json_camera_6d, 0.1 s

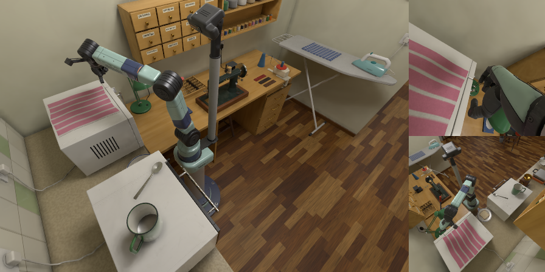R -567 -309 1041, 0 64 76, -48 -67 56, 28, tips 16 17 106, 16 77 107, 6 43 74, -10 40 66, -21 39 59. Camera 711, 0 -64 -77
{"arm": {"position": [-0.567, -0.309, 1.041], "rotation": [-0.877, 0.368, -0.310, -0.481, -0.671, 0.565], "gripper": 0.028, "thumb": [0.016, 0.017, 0.106], "index": [0.016, 0.077, 0.107], "middle": [0.006, 0.043, 0.074], "ring": [-0.010, 0.040, 0.066], "little": [-0.021, 0.039, 0.059]}}

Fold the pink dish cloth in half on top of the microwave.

{"arm": {"position": [-0.582, -0.312, 1.051], "rotation": [-0.958, 0.220, -0.186, -0.288, -0.733, 0.617], "gripper": 0.028, "thumb": [0.017, 0.017, 0.106], "index": [0.016, 0.077, 0.107], "middle": [0.006, 0.043, 0.074], "ring": [-0.010, 0.040, 0.067], "little": [-0.021, 0.039, 0.059]}}
